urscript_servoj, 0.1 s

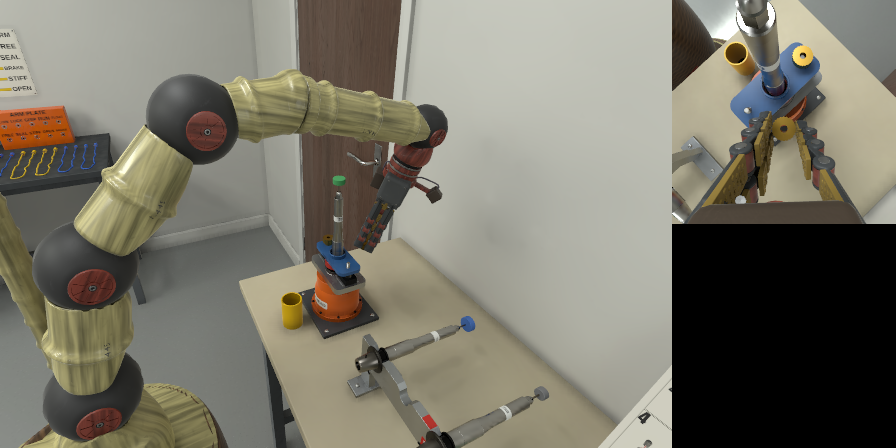R joints 0 13 21 71 15 88 -134, 594 70 1038, -22 26 -94, 75 67 1, 26. Torso joints 58. Camera 130 -501 1506, 47 72 -51, 84 -54 2
servoj([0.0030, 0.2216, 0.3728, 1.2383, 0.2593, 1.5332, -2.3436])
rq_move(205)
set_torso([0.058])

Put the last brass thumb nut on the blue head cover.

servoj([-0.0078, 0.1856, 0.3772, 1.2700, 0.1907, 1.6001, -2.5756])
rq_move(224)
